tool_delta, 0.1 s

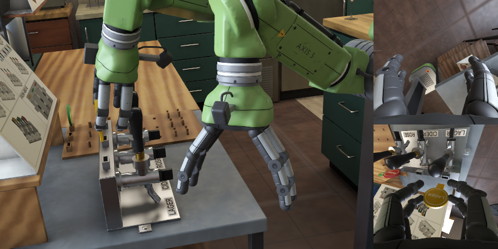R -160 278 762, -29 91 30, 16 35 -92, 46, tips 19 -31 146, 18 31 147, -18 33 147, -18 -34 147. L 45 333 561, -8 98 -18, -92 0 39, 126, tips 18 74 147, 18 -74 147, -18 -74 147, -18 74 147. Base. Camera 501, -3 38 92, 100 7 0

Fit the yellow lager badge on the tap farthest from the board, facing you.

R503505515499499500501t500500500i500500500m500476494r500525494 L500500500 B500500500
